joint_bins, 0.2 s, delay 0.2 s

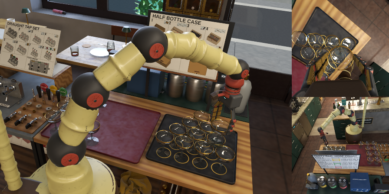R joints 54 24 20 71 0 65 2, 422 -547 251, 0 0 -100, -84 -55 0, 89. Torso joints 259. Camera -522 -349 944, 83 14 -54, 21 -98 7

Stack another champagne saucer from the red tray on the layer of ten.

128 129 129 129 128 126 128 162 128
